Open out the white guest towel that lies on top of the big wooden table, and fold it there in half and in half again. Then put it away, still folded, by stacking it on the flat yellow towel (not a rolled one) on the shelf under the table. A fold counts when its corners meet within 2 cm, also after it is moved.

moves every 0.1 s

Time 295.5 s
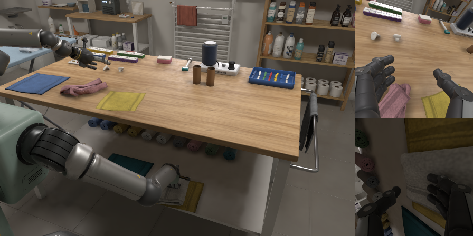C531 R497770540517578561479563425051t500465645i523534647m500534647r477534647e472682428 L398622597549555568587480454076t500548645i523454647m500454647r477454647e293566523

R499502499497500500500
R499503499496500501500
R499504498496500501500
R499504498497500501500
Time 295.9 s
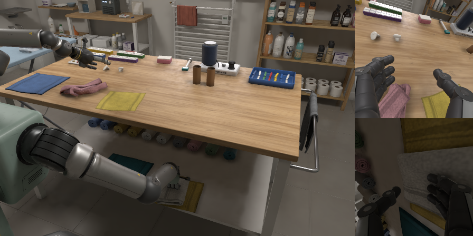C531 R497772540516581557478559422051t500465645i523534647m500534647r477534647e471682430 L398622597549555568587480454076t500548645i523454647m500454647r477454647e293566523

R499504498496500501500
R499503499496500501500
R499503499
R499503498499500500500
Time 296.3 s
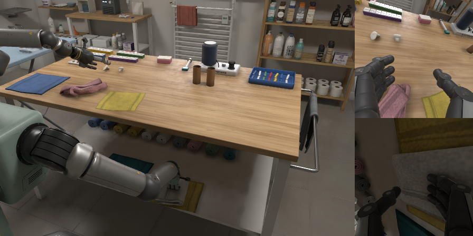C531 R496775539515583553477555420051t500465645i523533647m500534647r477533647e471682433 L398622597549555568587480454076t500548645i523454647m500454647r477454647e293566523

R499503499
R499504499
R499504499
R500499500i500501500r500501500
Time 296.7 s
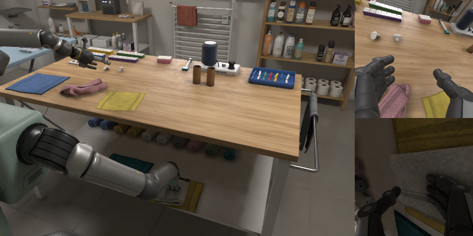C531 R496776539515584553477555419050t500465645i523532647m500532647r477532647e470682434 L398622597549555568587480454076t500548645i523454647m500454647r477454647e293566523

Rm500501500
hold
R499499499
Ri500502500
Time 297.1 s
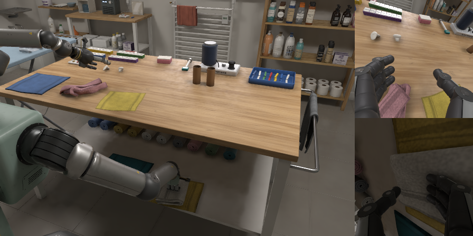C531 R496776539515584553477555419050t500465645i523532647m500533647r477532647e470682434 L398622597549555568587480454076t500548645i523454647m500454647r477454647e293566523

Rm500501500
Rm500501499
Rr500502500
R500501499
R500502501i500503500
R500501503r500503500
